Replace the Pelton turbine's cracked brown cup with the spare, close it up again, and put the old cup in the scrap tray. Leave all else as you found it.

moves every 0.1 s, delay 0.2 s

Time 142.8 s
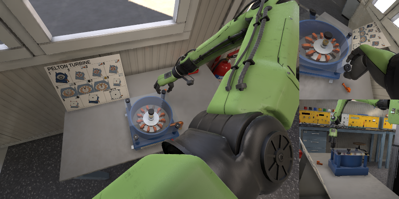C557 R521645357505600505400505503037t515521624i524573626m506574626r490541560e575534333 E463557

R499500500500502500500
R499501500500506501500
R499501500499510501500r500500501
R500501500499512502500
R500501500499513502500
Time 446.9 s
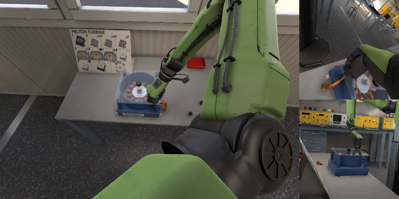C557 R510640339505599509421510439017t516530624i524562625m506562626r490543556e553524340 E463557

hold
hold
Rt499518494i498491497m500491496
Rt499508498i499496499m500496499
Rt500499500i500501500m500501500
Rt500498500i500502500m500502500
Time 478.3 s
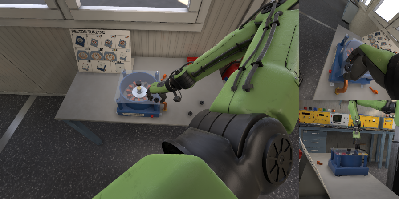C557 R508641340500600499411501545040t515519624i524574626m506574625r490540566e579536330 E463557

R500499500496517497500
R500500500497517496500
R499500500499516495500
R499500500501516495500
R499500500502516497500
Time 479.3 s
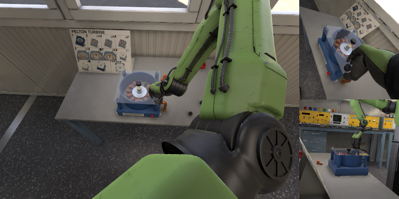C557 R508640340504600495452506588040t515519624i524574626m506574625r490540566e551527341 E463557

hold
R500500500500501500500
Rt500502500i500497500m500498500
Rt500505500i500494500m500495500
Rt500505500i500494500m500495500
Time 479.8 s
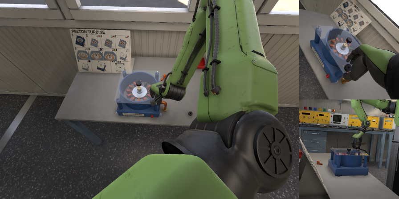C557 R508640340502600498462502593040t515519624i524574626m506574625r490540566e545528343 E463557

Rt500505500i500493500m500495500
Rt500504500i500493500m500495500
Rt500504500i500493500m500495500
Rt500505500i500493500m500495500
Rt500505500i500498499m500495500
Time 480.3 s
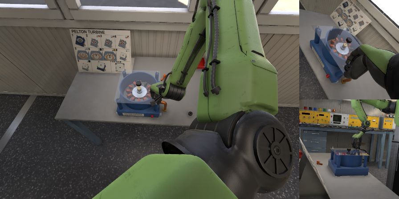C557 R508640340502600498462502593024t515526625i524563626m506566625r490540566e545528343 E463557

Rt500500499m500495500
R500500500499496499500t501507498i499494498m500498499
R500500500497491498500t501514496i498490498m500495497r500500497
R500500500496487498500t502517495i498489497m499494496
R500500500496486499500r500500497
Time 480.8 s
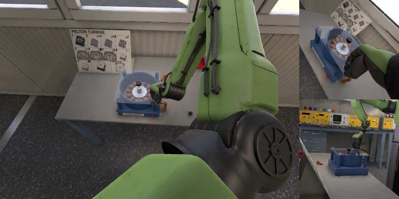C557 R508640340503600498460503592020t515527624i524561625m506562626r490540566e546528342 E463557

R500499500497485500500t501517495i498489496m500493497r500500497
R501499500497485501500t501519494i498488496m500493497r500500497
R501499500498484503500t501520494i497487496m500492497r500500497
R501499500499484504500t501522493r500500497
R501500500501483504500
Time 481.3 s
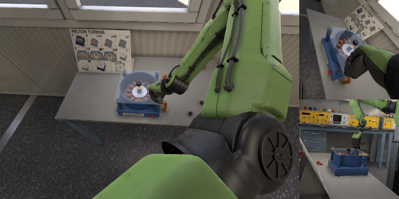C557 R508640340505600492436509576017t516529624i525560626m506562624r490540561e566530336 E463557

R501500499503483504500i497486495r500501498
R500500499504483503500m500491496r500501498
R500501500504482502500
R500501500504482500500t500518494i498487495m500492497r499501499
R500501500503482499500t500520494i498486495m500491497
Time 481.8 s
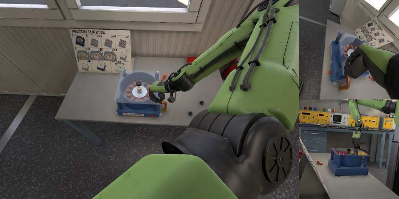C557 R508640340500600497415502553017t516530624i524561626m506562625r490541557e580536330 E463557

R500502501501482500500r500502499
R500502501499481501500t500515496i498490497m500494498
R500501501499481501500t501518494i497490496m500494497
R500501501499482500500t501521493i497489496m499493497
R500500501500482499500t502522493i497488496m499492497
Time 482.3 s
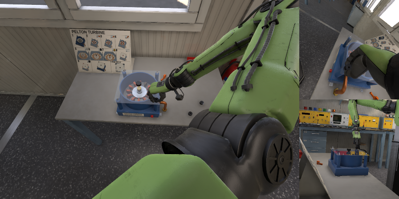C557 R508641340500600500402500522017t515529624i525560626m506561625r490543556e578535331 E463557

R501499501502481498500
R500499500503482498500
R500499500503482497500t501521493i498486495m500492496
R499499500503482497500
R499499500503482497500
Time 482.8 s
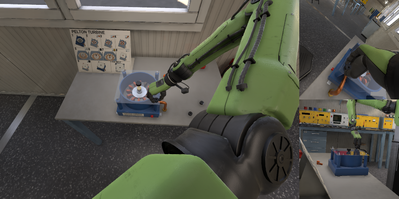C557 R509640339502600502401502488017t515529624i524560626m505561625r490544556e570530335 E463557

R499499500502483497500
R499498500502483497500
R498498500502484497500
R499498500502484498500
R499498500501485498500
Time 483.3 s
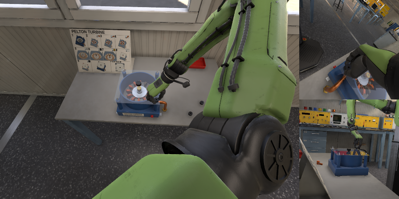C557 R509640339505600507410507458017t515529624i526560626m506561625r490544556e559526338 E463557

R498498500500485498500
R498498501500486498500
R498498501500487499500
R498498501500491499500
hold
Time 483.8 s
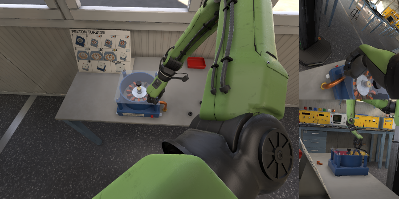C557 R510640339505599509425510435017t515529624i526560626m506562625r490544556e550524341 E463557

hold
Rt500514496i497491497m500494498
Rt500503499i499498499m500499499
Rt500499500i500501500m500501500
Rt500498500i500502500m500502500
R498499500t500497500i500502500m500503500
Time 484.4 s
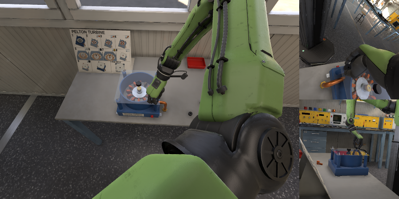C557 R510640339505599509429510431019t515528624i526561626m506563625r490544556e548523341 E463557

Rt500495500i500505499m500505500r500499501
Rt500490500i499514499m500510500r500498505
Rt500494500i498512499r500497506
Ri498506500r500498507
Ri499500500r500499505
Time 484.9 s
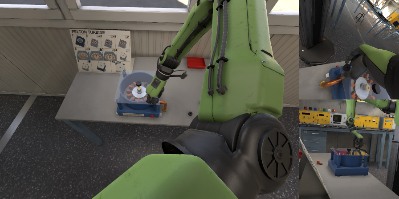C557 R509640339505599510429511431036t515521625i526572626m506571625r490542559e548523341 E463557

R500500500500501500500r500500504
R500500500500506501500
R500500500500511501500
R500501500500514501500
R500501500500515501500
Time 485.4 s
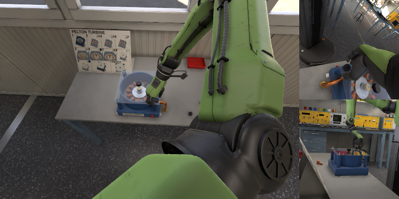C557 R509640339505599510425510435040t515519624i524575626m506574625r490540566e551524340 E463557

R500501500500515502500
R500500500500515502500
R501500500499516502500
R501500500498517502500
R501500500498517503500
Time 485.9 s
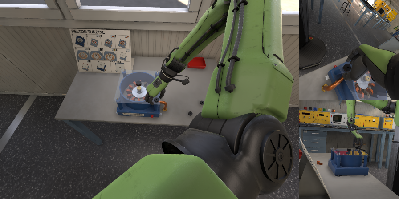C557 R509640339505600508411508455040t515519624i524575626m506574625r490540566e559525338 E463557

R500501500498517503500
R500501500498518503500
R500501500497518502500
R500501501497518502500
R500501500497518502500
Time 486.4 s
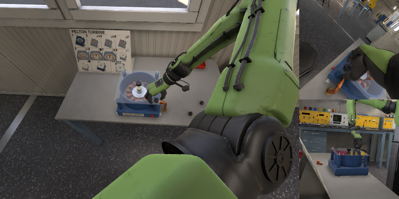C557 R509640339502600503401502489040t515519624i524575626m506574625r490540566e572531334 E463557

R500502500499518501500
R500502500500518500500
R500500499501519500500
R499499499502519500500
R500498499500518500500
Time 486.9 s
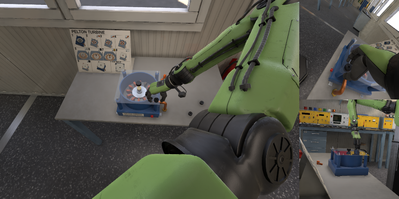C557 R509641340500600499402500522040t515519624i524575626m506574625r490540566e578536330 E463557

R500498500498518500500
R500498501497518500500
R500499501496518499500
R500499501496517498500
R499499500496517496500
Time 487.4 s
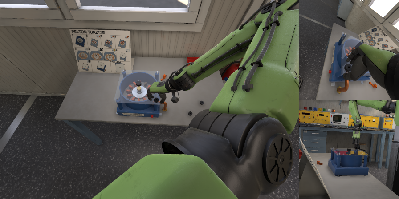C557 R508640340500600497416501554040t515519624i524575626m506574625r490540566e578536331 E463557

R499500500498517495500
R499500500500516495500
R499501500501516496500
R499501499502516498500
R500500499503515499500
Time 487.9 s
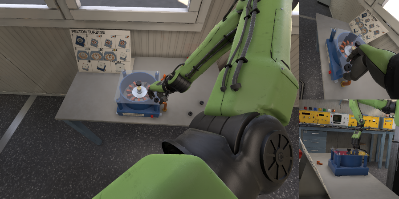C557 R508640340505600492436509577040t515519624i524575626m506574625r490540566e561528338 E463557

R500500499504514500500
R500500499504513501500
R500500499503511502500
R500500500502507502500
hold
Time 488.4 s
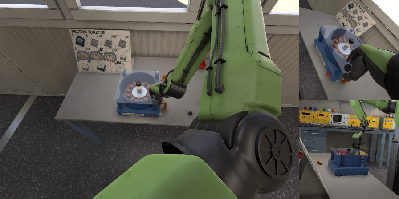C557 R508641340503600497458504591040t515519624i524575626m506574625r490540566e546528343 E463557

hold
Rt500505500i500494500m501495500
hold
Rt500505500i500494500m500495500
Rt500505500i500494500m500495500
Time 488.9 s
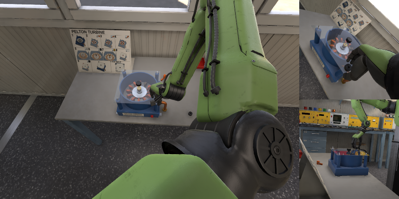C557 R508641340502600498462502593035t515521624i524571626m506572625r490540566e545528343 E463557

Rt500504500i500494500m500495500
Rt500504500i500494500m500495500
Rt500505500i500494500m500495500
Rt500501500i500498500m500495500
R500500499500498499500t500503499i499497499m500499499
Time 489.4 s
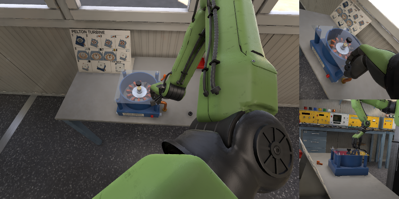C557 R508641340502600498462502593022t515527625i524563626m506565625r490540566e545528343 E463557

R500500499498493498500t501511497i498494498m500496498r500500499
R500500500497489498500t502519494i498490496m499492496r500500497
R500499500496487499500t502522493i498488496m499490496
R500499500496486500500i498488496r500500497
R500499500497485501500r500500497
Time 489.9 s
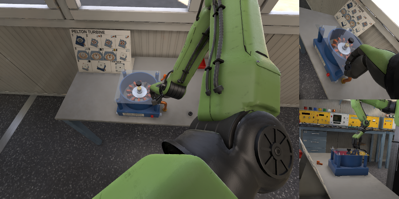C557 R508641340505600496452506588018t516530624i524562625m506563625r490540564e552527341 E463557

R500499500498484502500i498488496
R501500500499484503500t501520493r500500497
R501500500500484504500
R501500500502483505500r500501497
R500500500503483504500
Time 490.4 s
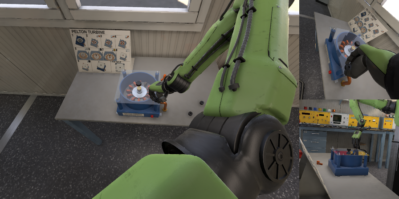C557 R509640340504600493429508570017t515530624i524561626m506562625r490541559e571532335 E463557

R500501499504482503500
R499502499504482501500r500501499
R499502500504482500500
R499501500503482499500
R500502501500482500500
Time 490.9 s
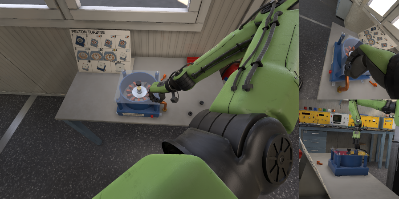C557 R508641339500600499410501544017t515530624i524561625m506562625r490542557e580537330 E463557

R500502501498482501500
R500500501499481500500
R500500501500481500500
R500499501501482499500
R500499500502482498500
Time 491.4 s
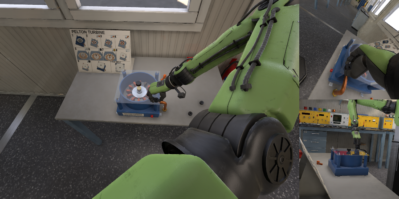C557 R508641339500600500401500511017t515529624i524561625m506562625r490542556e576534332 E463557

R500499500503482497500
R499499500503482497500
R499499500503482497500
R499499500503483497500t500521493r500501499
R499499500502483497500
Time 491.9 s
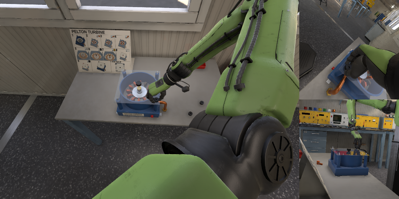C557 R509640339503600504402504478017t515529624i524561625m506562625r490542556e567529336 E463557

R499499500501483497500
R499499501501484498500
R499499501501485498500
R499499501501485498500
R498499501500486498500
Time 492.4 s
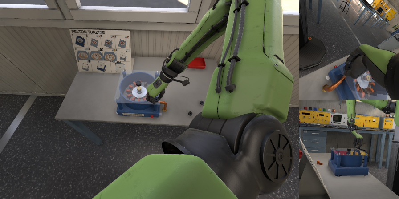C557 R509640339505600509414509450017t515530624i524561625m506562625r490543556e556525339 E463557

R498499501500487499500
R499499501500488499500
hold
R498499501500498499500
hold
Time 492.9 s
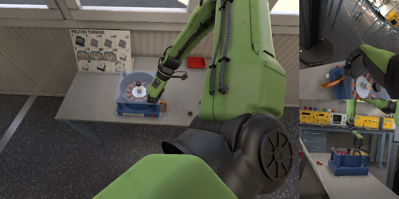C557 R509640339505599510427510432017t515530624i524561625m506562625r490543556e548523341 E463557

hold
R499498501
R499493501e501493500
R499485501e501486500
R499480501e501481500
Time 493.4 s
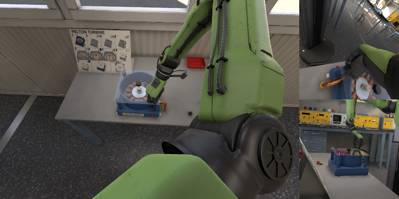C557 R509640339505599510429511430017t515530624i524561625m506562625r490543556e547523341 E463557

R499482500e500482500
R500490499
hold
hold
hold
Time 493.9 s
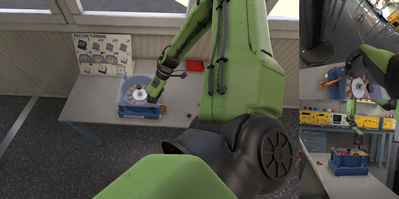C557 R509640339506599510429511431017t513530624i524561625m506562625r490543556e547523341 E463557

hold
R500498501499501501500
R502497503499503502500
R504496507498505503500
R506494511497507503500
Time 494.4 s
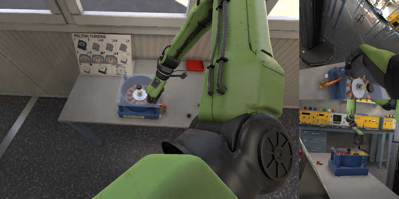C557 R509639340505599509428510431017t513530624i524561625m506562625r490543556e549523341 E463557

R509493514496510505500t503520494m500490496
R512494516496511506500
R516496517495513507500
R520498516495514506500
R523502515495514506500
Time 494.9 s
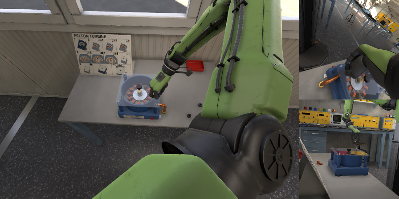C557 R513636346497600503417499444017t514530624i524561625m506562625r490543556e563528337 E463557

R525505513496514505500
R527509511496515504500
R530512509496516503500
R532517506496516502500
R534520503497516502500
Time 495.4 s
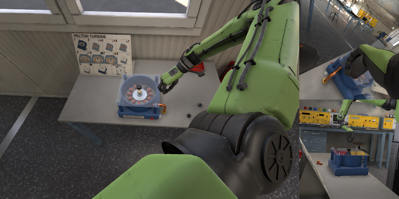C557 R526639353487599496406486468017t514530624i524561625m506562625r490543556e580538330 E463557

R534522501497516500500t504521493i497488496
R534523500498515499500
R534524498498514498500
R534524495498514498500
R533524493499514497500
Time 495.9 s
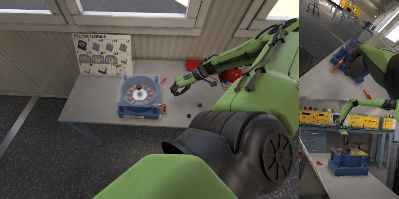C557 R543650354484599495401484497017t515530624i523561626m506562625r490543556e592550320 E463557

R532523492499514496500
R531522492499514496500
R530522491500514496500t501521493m500491496
R529523489500513495500
R529523487500513495500
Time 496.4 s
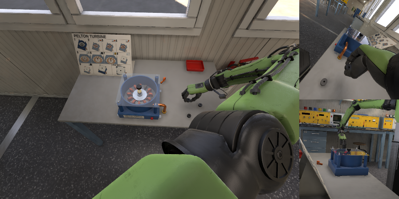C557 R561662350488599496403489523017t515530624i523561626m506562625r490543556e600558309 E463557

R528523485500514495500
R527523484500515495500
R524522485500515495500
R521521486500514496500
R515518488501512497500
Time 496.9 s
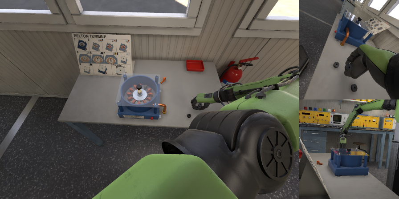C557 R576674343496600498412497547017t515530624i523561626m506562625r490543556e605566297 E463557

R510514490501510498500
R505510494500507499500
R502506496500504499500
R500503498500502499500
hold
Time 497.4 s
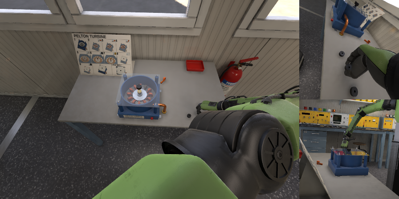C557 R582682338499600499422500563017t515530624i523561626m506562625r490543556e607571290 E463557

hold
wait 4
R501499500
hold
hold
hold
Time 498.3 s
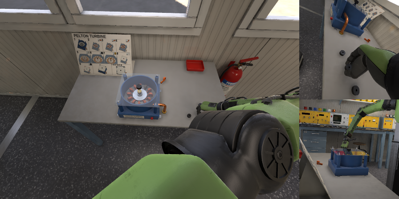C557 R583682337500600499423501563017t515530624i523561626m506562625r490543556e607571289 E463557

R499502500
R499508500e500508498
R499513500e500514499
R500514500e500515499
R500509500
R500503500
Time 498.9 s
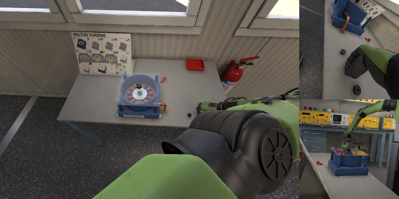C557 R582683337500600499423501563017t515530624i523561626m506562625r490543556e607572289 E463557

hold
hold
hold
Rt501518494i499489496m500492497
Rt500508498i499495499m500496499
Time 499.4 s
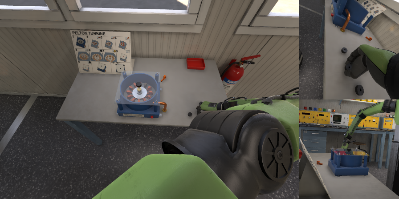C557 R582683337500600499423501563017t515530624i523561626m506562625r490543556e607571289 E463557

Rt500499500i500501500m500501500
Rt500498500i499502500m500502500
Rt500498500i500503500m500503500
Rt500497500i499504500m500504500
Rt501491500i500511500m500509500r500499503
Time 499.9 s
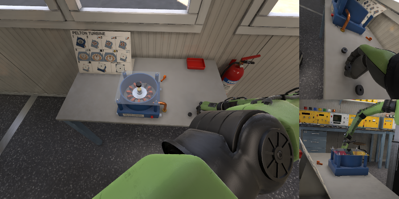C557 R582683337500600499423501563021t514527624i523563626m506564625r490543556e607571289 E463557

Rt501491500i500512500m500510500r500499505
Rr500499505
Rr500499505
Rm501501500r500499505
Rr500499504
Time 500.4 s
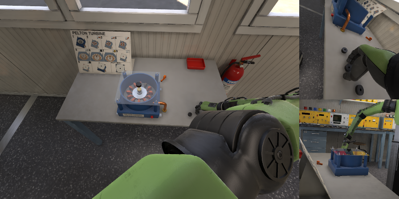C557 R582683337500600499423501563043t515518624i523576626m506575625r490542561e607571289 E463557

Rr500499503
hold
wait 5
R500499500
R500494500e500494499
R500486500e500486499
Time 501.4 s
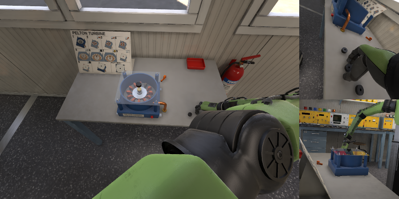C557 R582683337500600499423501563044t515517624i523576626m507576625r490540566e607571289 E463557

R499479499e500480499
R499480499e500481499
R500487499e500487499
hold
hold
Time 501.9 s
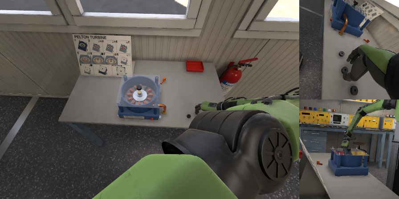C557 R582683337500600499423501563044t515517624i523576626m507576625r490540566e607571289 E463557

hold
hold
hold
B503500500
B514500501
B530500504
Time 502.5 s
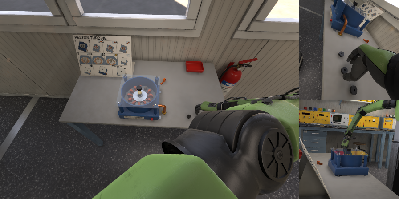C557 R582683337500600499423501563044t515517624i523576626m507576625r490540566e607571289 E463557

B545500506
B553501508
B555501508
B551501506
B541500503
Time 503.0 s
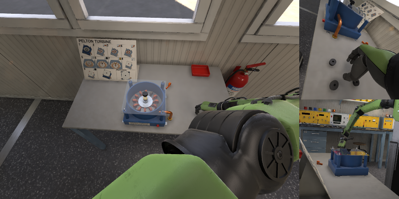C557 R583683337500600499423501563044t515517624i523576626m507576625r490540566e606571291 E463557

R501499498 B526500502
hold
hold
hold
hold
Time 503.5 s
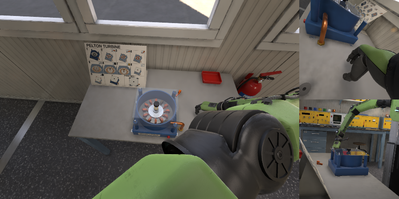C557 R583683337500600499423501563044t515517624i523576626m507576625r490540566e608571288 E463557

hold
R499499501500499501500t500499500i500501500m500502500
R499496501500498503500t500496500i500504500m500505500
R498490504499496504500
R496485509498494506500
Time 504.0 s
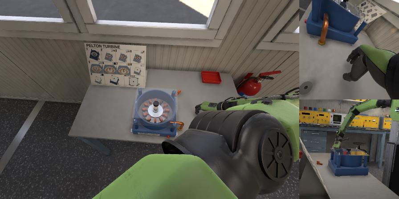C557 R582682337499600499422500563045t515517624i523577626m507577625r490540566e608571289 E463557

R493479513498492508500
R489474515497490510500
R485470514497488511500
R482468513497487511500
R479466513496487510500
